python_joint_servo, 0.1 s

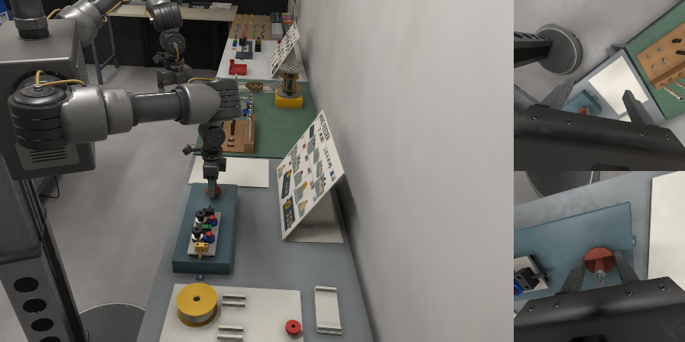R joints 86 -10 -120 81 -60 1 22, 461 34 925, 0 0 -100, 34 94 0, 52. L joints 123 43 -126 134 -65 9 -75, 399 294 1137, 0 0 -100, 95 32 0, 90. Torso joints 881. Camera 211 -1031 1705, 30 78 -54, 94 -33 4
right.servo_j([1.499, -0.170, -2.094, 1.414, -1.053, 0.011, 0.382])
right.gripper.move(0.052)
left.servo_j([2.154, 0.750, -2.197, 2.343, -1.139, 0.162, -1.315])
left.gripper.move(0.090)
torso.move(0.881)

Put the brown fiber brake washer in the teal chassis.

right.servo_j([1.487, -0.173, -2.102, 1.401, -1.048, 0.003, 0.374])
right.gripper.move(0.050)
left.servo_j([2.154, 0.748, -2.197, 2.342, -1.138, 0.163, -1.315])
